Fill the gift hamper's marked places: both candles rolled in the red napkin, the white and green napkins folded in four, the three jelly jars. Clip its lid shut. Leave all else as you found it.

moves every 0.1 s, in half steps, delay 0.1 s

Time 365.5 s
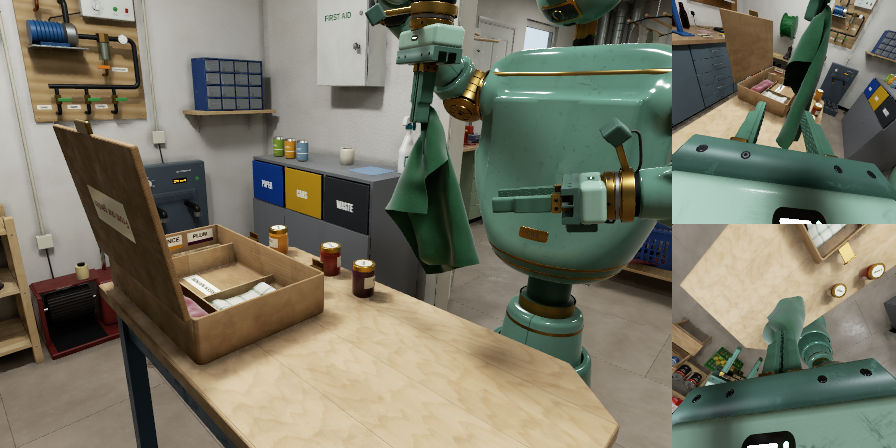C517 R534508424493600498469500595002e530452497 L560534405413517547547499588049e669560394

hold
hold
R500500502500502500500 L500502502
hold
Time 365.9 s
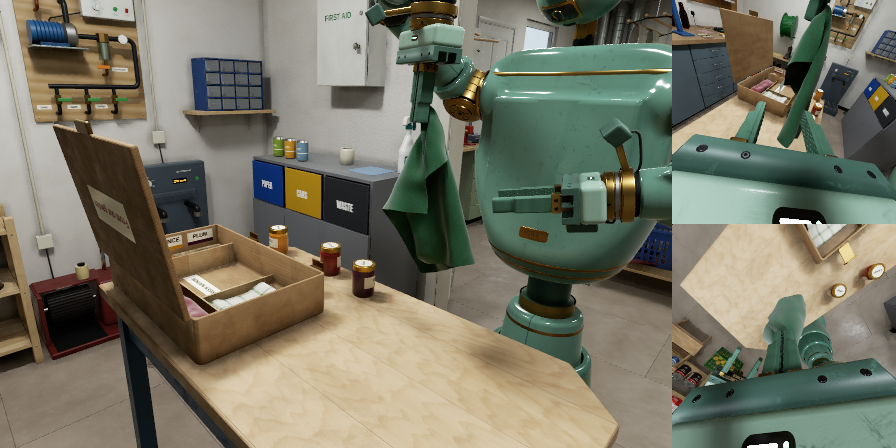C517 R534508424493600498469500595002e530452497 L560534405413518547547499588049e669560394

hold
hold
L502498500
hold
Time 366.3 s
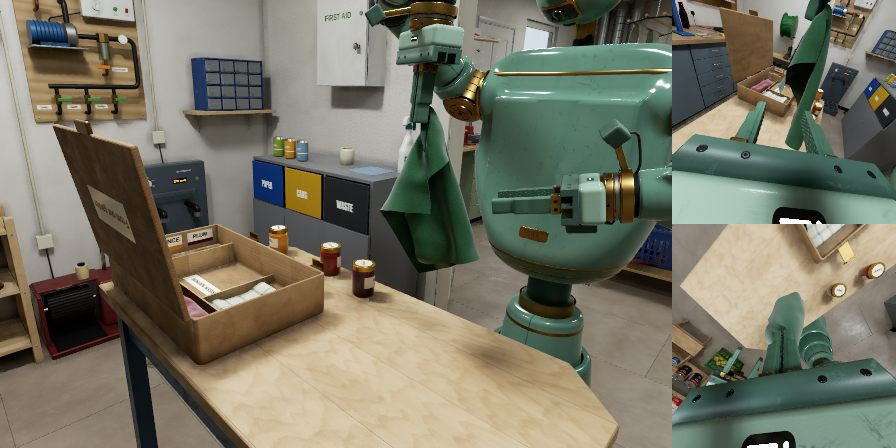C517 R534508425493600498469500595002e530452497 L560534405413518547547499588049e669560394

hold
hold
hold
hold
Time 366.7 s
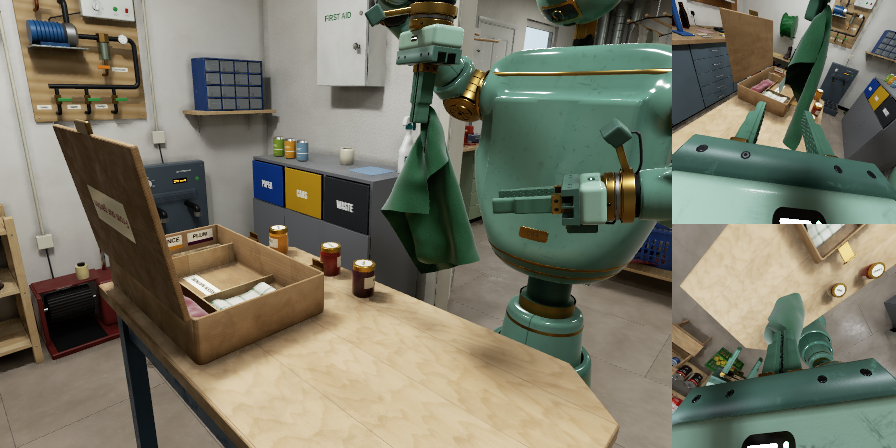C517 R534508425493600498469500595002e530452497 L560534405413518547547499588049e669560394

hold
hold
hold
hold
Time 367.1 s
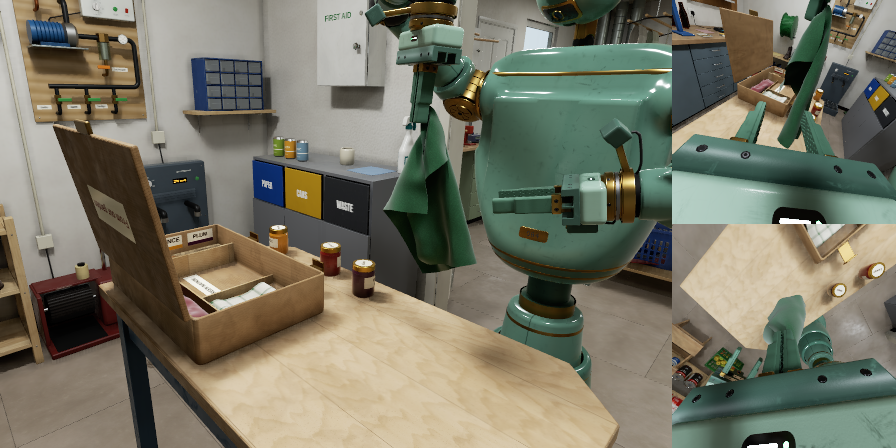C517 R534508425493600498469500595002e530452497 L560534405413518547547499588049e669560394

hold
hold
hold
hold
hold
